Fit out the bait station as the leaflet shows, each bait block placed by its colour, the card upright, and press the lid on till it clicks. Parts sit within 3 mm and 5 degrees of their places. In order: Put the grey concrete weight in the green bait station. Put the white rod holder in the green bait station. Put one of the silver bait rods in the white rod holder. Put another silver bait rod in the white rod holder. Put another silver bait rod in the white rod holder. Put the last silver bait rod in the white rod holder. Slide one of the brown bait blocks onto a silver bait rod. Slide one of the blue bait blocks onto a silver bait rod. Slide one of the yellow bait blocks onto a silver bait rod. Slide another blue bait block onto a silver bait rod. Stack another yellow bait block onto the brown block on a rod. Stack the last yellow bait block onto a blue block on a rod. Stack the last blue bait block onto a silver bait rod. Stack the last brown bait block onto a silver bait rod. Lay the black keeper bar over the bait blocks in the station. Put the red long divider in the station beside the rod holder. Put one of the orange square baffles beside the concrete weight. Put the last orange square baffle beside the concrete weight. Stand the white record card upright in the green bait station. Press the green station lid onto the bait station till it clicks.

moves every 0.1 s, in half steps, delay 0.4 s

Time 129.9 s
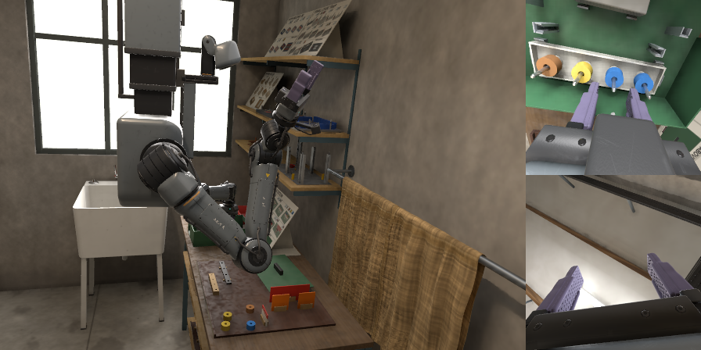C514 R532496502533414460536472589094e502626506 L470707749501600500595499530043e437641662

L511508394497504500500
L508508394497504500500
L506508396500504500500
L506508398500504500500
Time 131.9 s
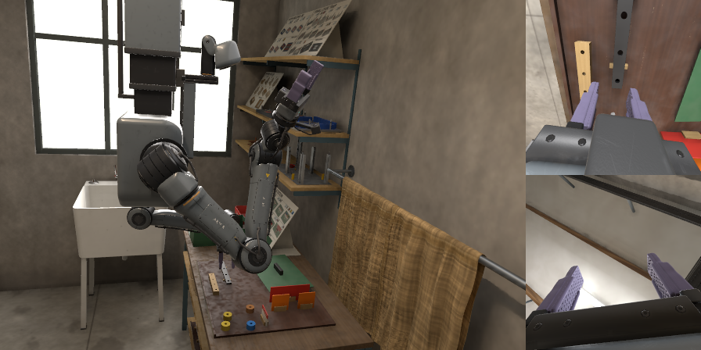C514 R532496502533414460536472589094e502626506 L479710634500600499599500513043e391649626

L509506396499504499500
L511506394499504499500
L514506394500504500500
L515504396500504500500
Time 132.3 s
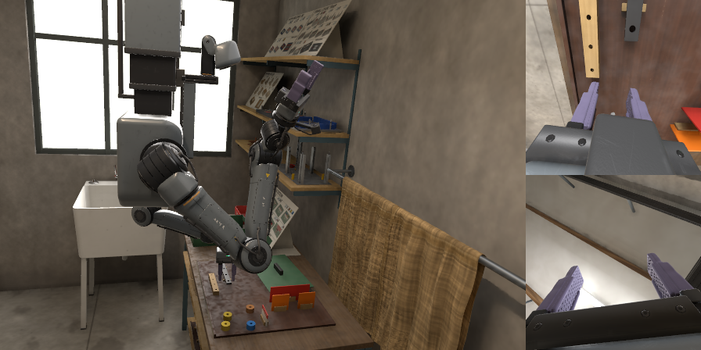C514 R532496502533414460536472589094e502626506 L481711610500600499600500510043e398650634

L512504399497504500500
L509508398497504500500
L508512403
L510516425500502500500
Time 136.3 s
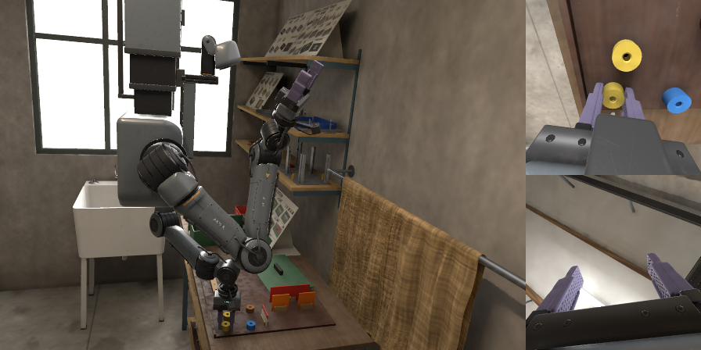C514 R532496502533414460536472589094e502626506 L485727562500600499600500504030e417653615

L503484603
L502492605
L499492605
L496492605
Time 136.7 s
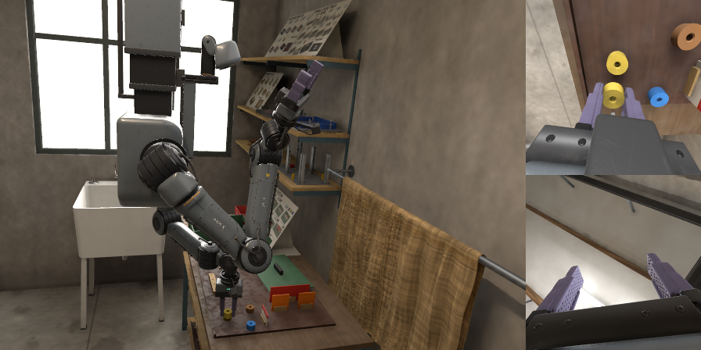C514 R532496502533414460536472589094e502626506 L486716572501600498600499504030e415653625

L496494605
L494494604
L492492603
L491492607
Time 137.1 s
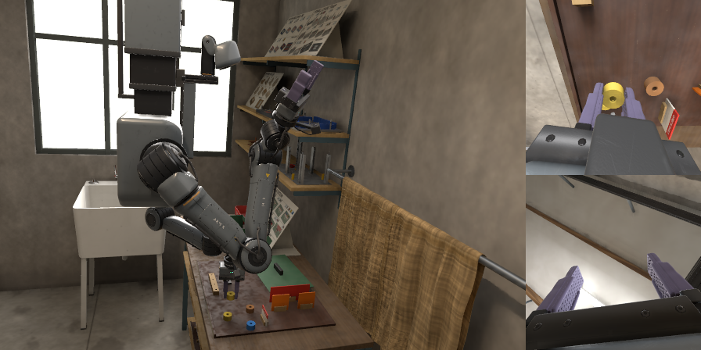C514 R532496502533414460536472589094e502626506 L487714596500600498600500504030e404652630

L490494610
L488494610
L485494607
L482494604
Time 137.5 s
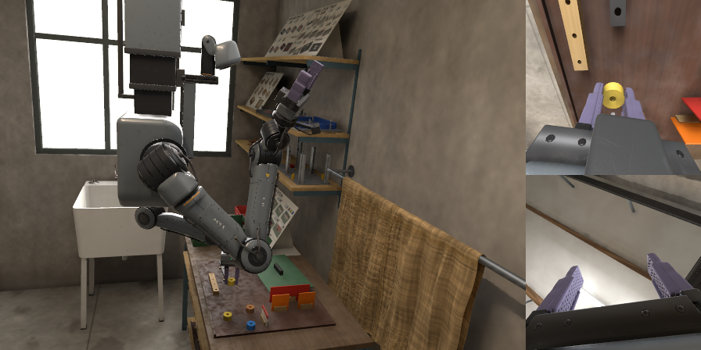C514 R532496502533414460536472589094e502626506 L485712619500600498600500504030e396650627

L481492603
L478492603
L474492604
L474492604
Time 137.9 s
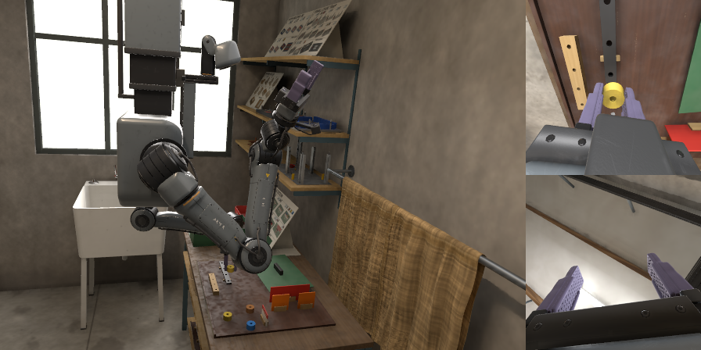C514 R532496502533414460536472589094e502626506 L482711643500600498600500504030e396650619

L474492604
L472492602
L470492599
L467494599
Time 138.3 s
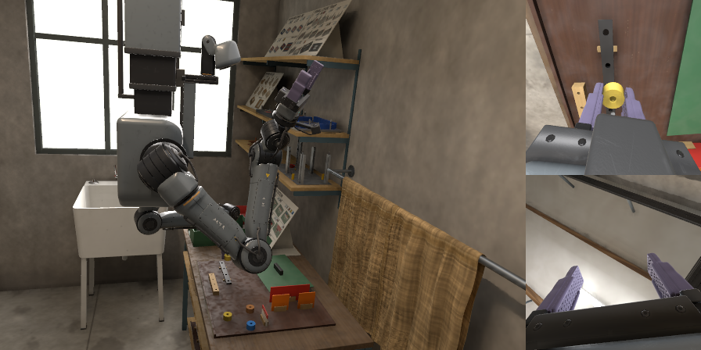C514 R532496502533414460536472589094e502626506 L476709666500600498600500504030e403652616

L464494599
L463492598
L460492598
L457492598
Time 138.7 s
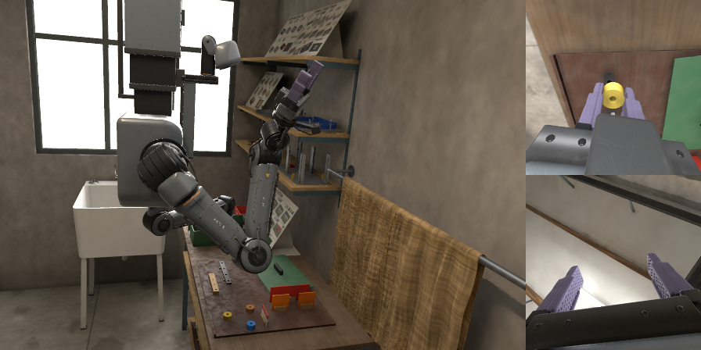C514 R532496502533414460536472589094e502626506 L470707688500600498600500504030e413653621

L454490597
L454490595
L456492593
L453494593
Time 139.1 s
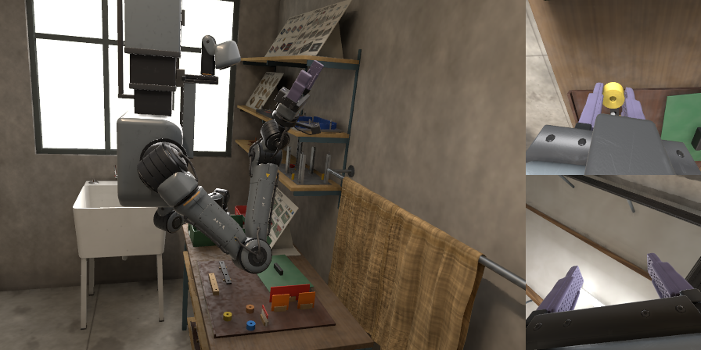C514 R532496502533414460536472589094e502626506 L461706710500600498600500504030e420653632

L453498590
L462506571
L474512546
L487510518
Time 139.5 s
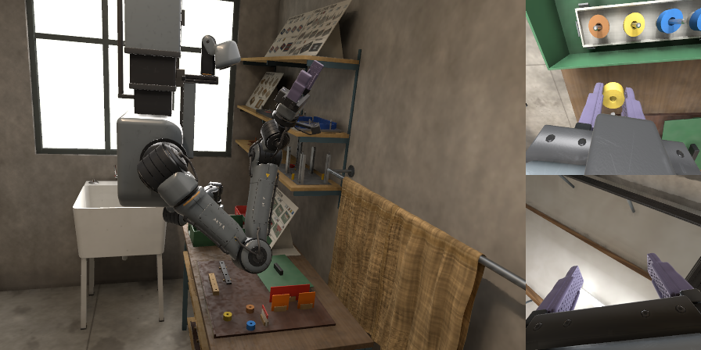C514 R532496502533414460536472589094e502626506 L451704731500600498600500504030e424649647

L496504504
hold
hold
L500508497
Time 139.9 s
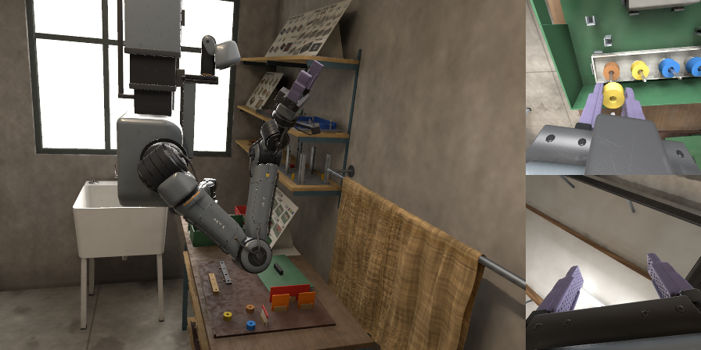C514 R532496502533414460536472589094e502626506 L444706745500600498600500504030e425646656

L500518497
L499520499
L500516500
L500516500
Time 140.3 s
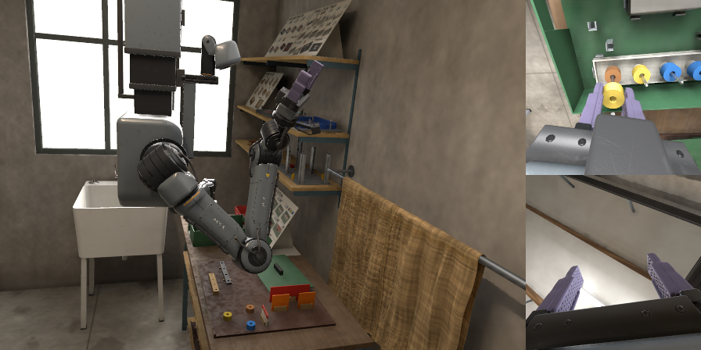C514 R532496502533414460536472589094e502626506 L444706745500600499600500504030e425646656

L500518500
L500512500
hold
hold
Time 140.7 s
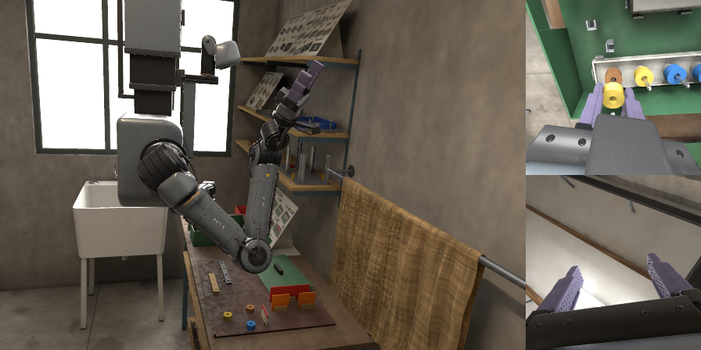C514 R532496502533414460536472589094e502626506 L444710745500600499600500504030e426646656

L500514500
L500528500
L500528500
L500522500500500500514
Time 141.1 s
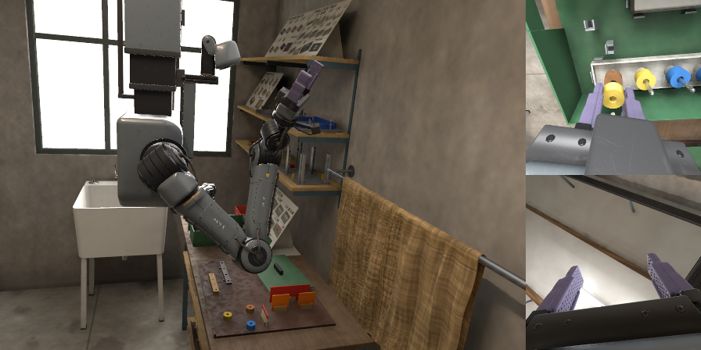C514 R532496502533414460536472589094e502626506 L444712745500600499600500504030e426646656

L500512500500500500510
hold
hold
hold
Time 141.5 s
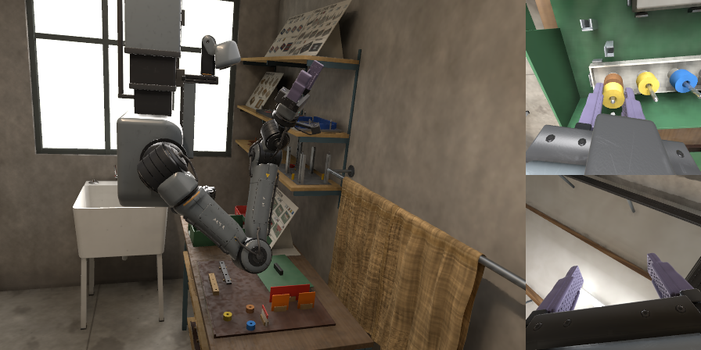C514 R532496502533414460536472589094e502626506 L444717745500600498600500504030e427646657

hold
hold
hold
L500476500
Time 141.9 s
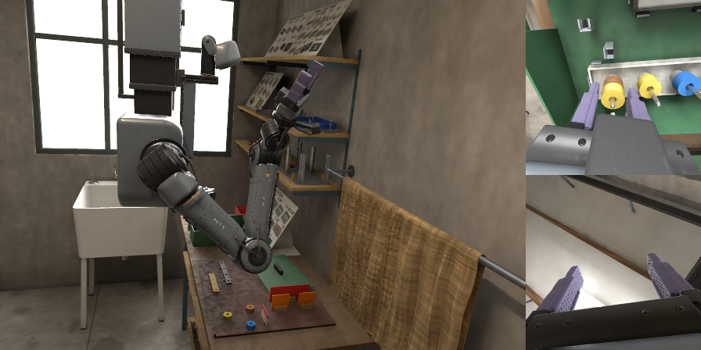C514 R532496502533414460536472589094e502626506 L444718745500600498600500504040e427646657

L503452497500500500508
L516442479
L531446452500500500500
L542468425
L549492408
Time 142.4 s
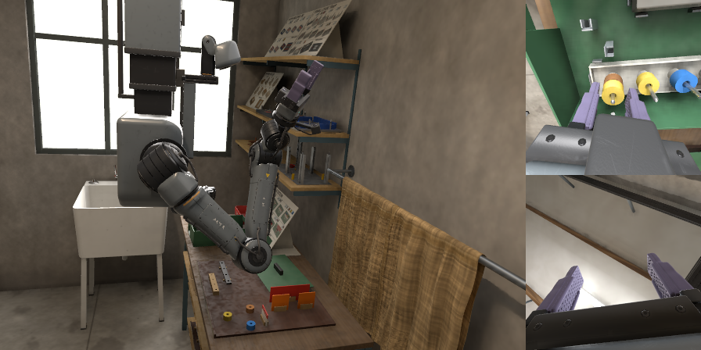C514 R532496502533414460536472589094e502626506 L444713745500600499600500504040e426646656

L552504403
L554506403
L553506404
L550508404
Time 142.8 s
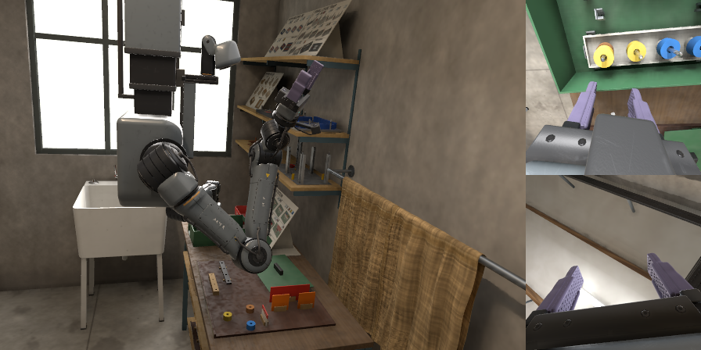C514 R532496502533414460536472589094e502626506 L452705730500600499600500504048e424650643

L544508404
L540506402
L539504401
L537504399e465498459
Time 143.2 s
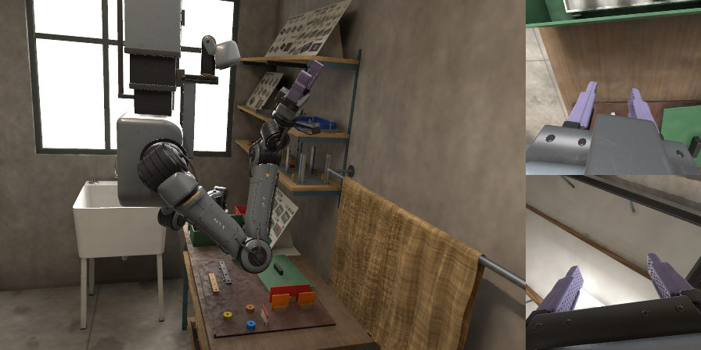C514 R532496502533414460536472589094e502626506 L464707709500600499600500504048e419653630

L535504399e462496465
L532504399e461494476
L530504398e459494486
L529506396e463494496
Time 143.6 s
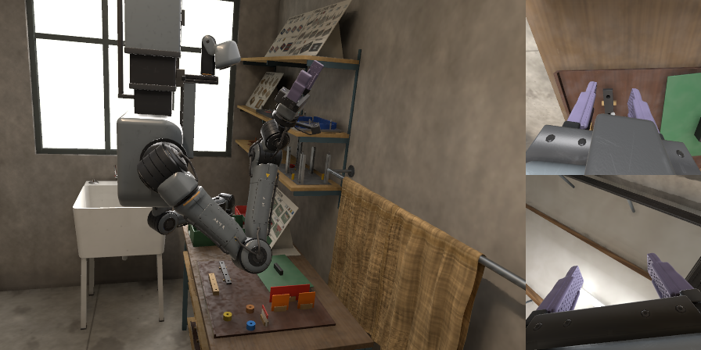C514 R532496502533414460536472589094e502626506 L472707687500600499600500504048e411653620

L528508395e466494504
L525506395e471494510
L522506395
L521506396
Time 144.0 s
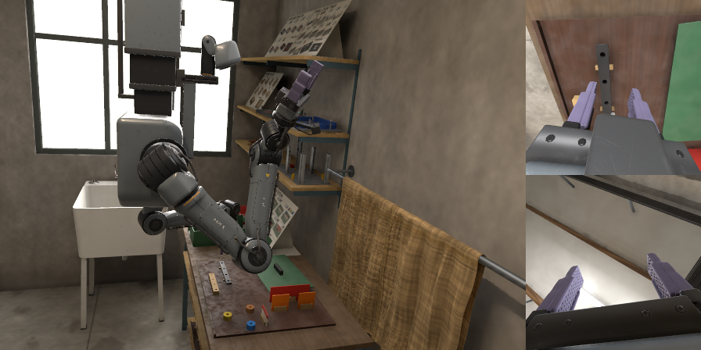C514 R532496502533414460536472589094e502626506 L479709663500600499600500504048e401652618

L518508396
L515508396
L512506396
L511506394
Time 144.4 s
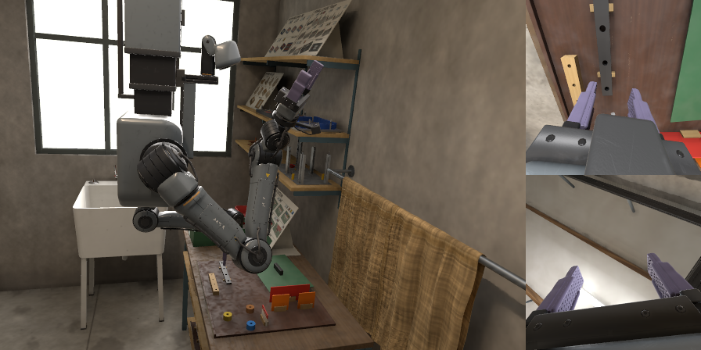C514 R532496502533414460536472589094e502626506 L484710640500600499600500504048e396651623

L509508396
L506508396
L504508395
L501508395
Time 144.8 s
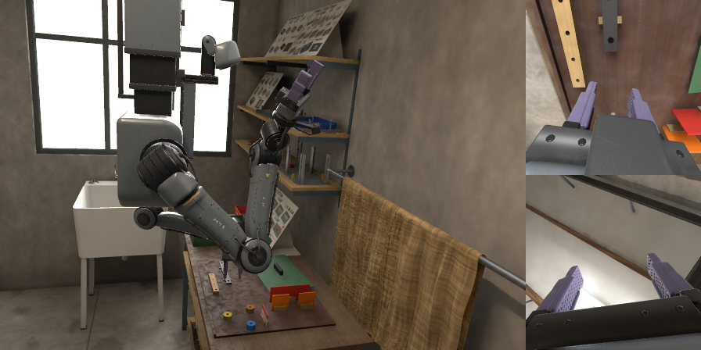C514 R532496502533414460536472589094e502626506 L487712617500600499600500504048e399651629

L497508394
L494510396
L494516421
L496518449
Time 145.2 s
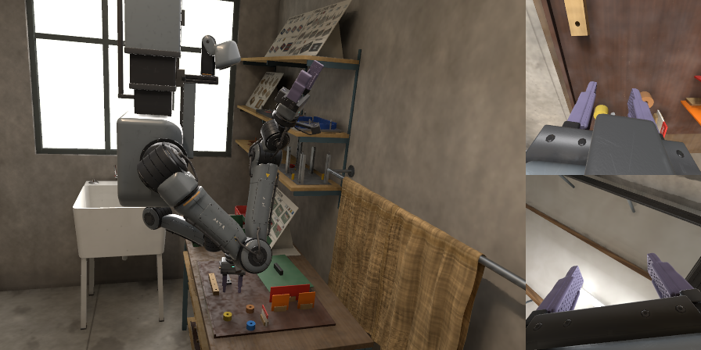C514 R532496502533414460536472589094e502626506 L487714593500600499600500504048e408652631

L498512477
hold
L499500501
hold
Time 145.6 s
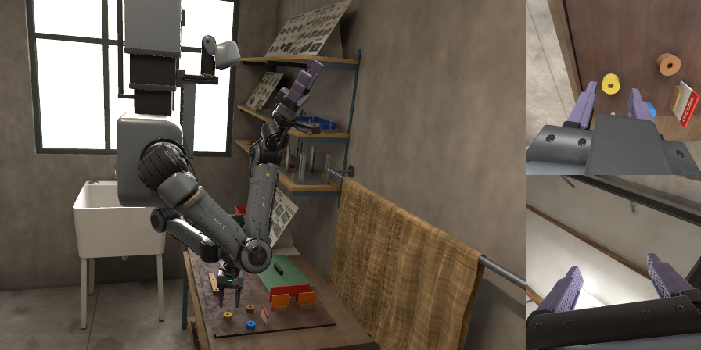C514 R532496502533414460536472589094e502626506 L486717576500600499600500504048e414653626

hold
hold
L501510504
L500522508501500501500
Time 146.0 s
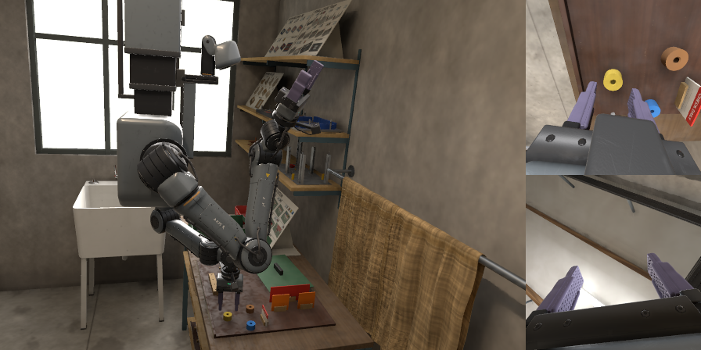C514 R532496502533414460536472589094e502626506 L486717575500600499600500504048e414653625

L498534507
L500538503
L500534500
L499522499
L500512500
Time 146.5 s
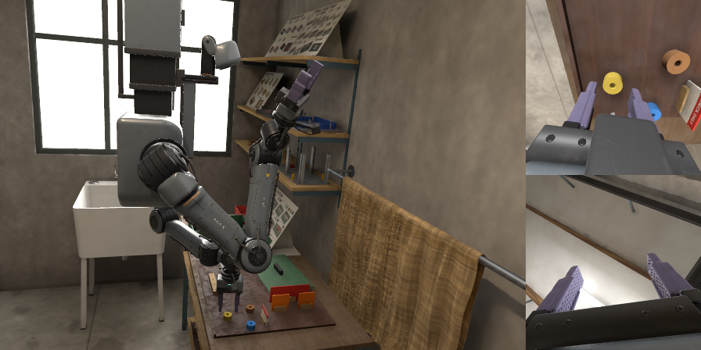C514 R532496502533414460536472589094e502626506 L486721576500600499600500504048e413653623

hold
hold
L500498500500500500460
L500500500500500500460
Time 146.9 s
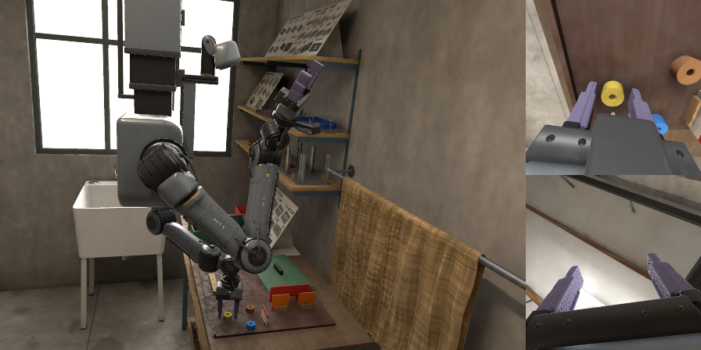C514 R532496502533414460536472589094e502626506 L485727576499600499600501504048e412653619

L500500500500500500460
hold
L500500500500500500466
hold
hold
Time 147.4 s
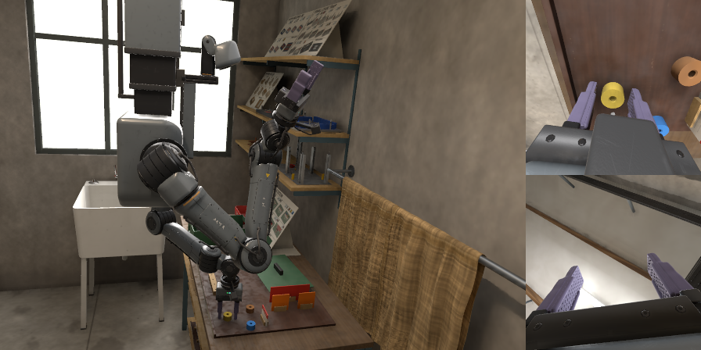C514 R532496502533414460536472589094e502626506 L486727576500600499600500504048e412653619

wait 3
L501476504
L500454514
L497452547
L493462580
L488476599
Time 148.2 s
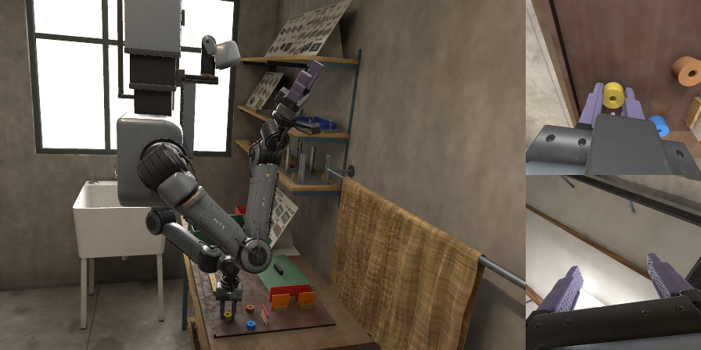C514 R532496502533414460536472589094e502626506 L485727576499600499600501504030e412653621

L486488603
L486490603
L489490606
L489492606
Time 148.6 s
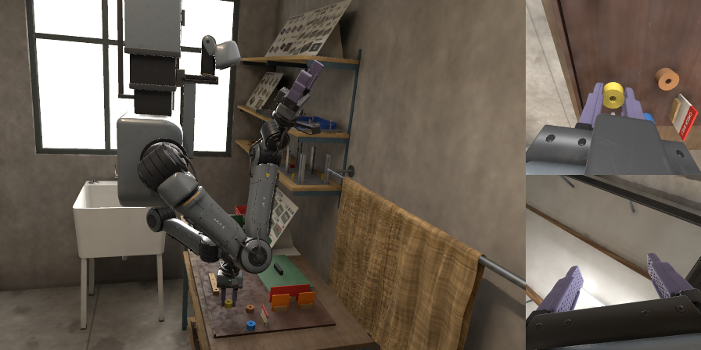C514 R532496502533414460536472589094e502626506 L485718586500600499600500504030e409653628

L492492603
L492490603
L492490606
L488492604
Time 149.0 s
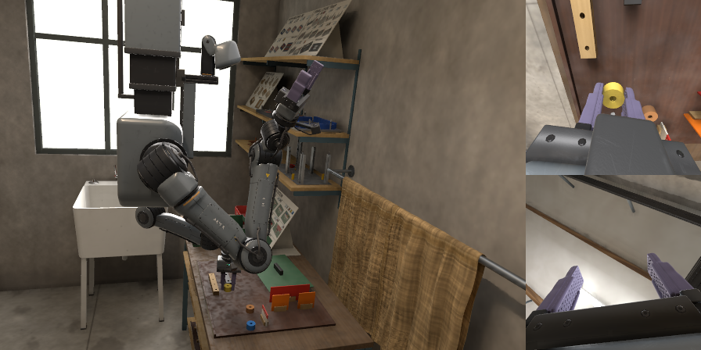C514 R532496502533414460536472589094e502626506 L482715612500600499600500504030e395650629

L488492601
L488492601
L492492603
L494490602
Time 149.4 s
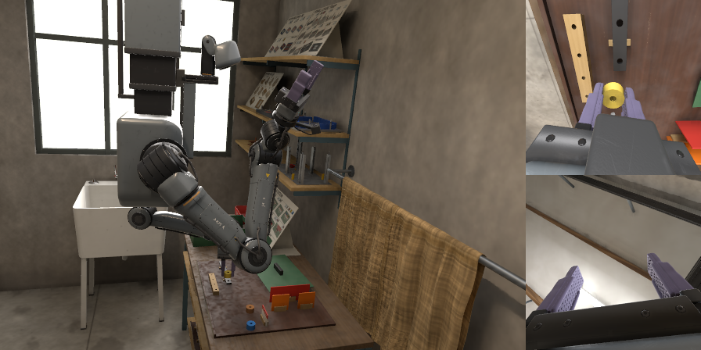C514 R532496502533414460536472589094e502626506 L480713635500600499600500504030e392649621

L495488600
L494490602
L494492602
L492492603
